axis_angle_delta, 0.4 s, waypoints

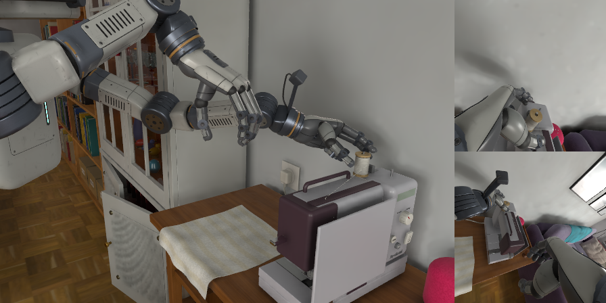R 526 -69 349, 0 0 -100, 100 0 0, 47, tips 15 16 124, 21 78 126, 4 78 125, -12 79 122, -27 80 109. L 766 122 264, 73 -46 -50, -54 -84 -1, 73, tips 15 -3 125, 24 -90 125, 6 -91 126, -10 -41 65, -22 -40 59. Camera 651 -641 512, -20 93 -32, 98 21 0

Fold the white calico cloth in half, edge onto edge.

right gripper: 4.7; thumb: 0.0 0.0 0.0; index: 0.0 0.0 0.0; middle: 0.0 0.0 0.0; ring: 0.0 0.0 0.0; little: 0.0 0.0 0.0
left position: -3.5 2.1 2.7; rotation: 0.51 0.85 0.17 0.7; gripper: 7.3; thumb: 0.0 0.1 0.0; index: 0.0 0.0 0.0; middle: 0.1 0.0 0.0; ring: 0.0 0.1 0.1; little: 0.1 0.1 0.1
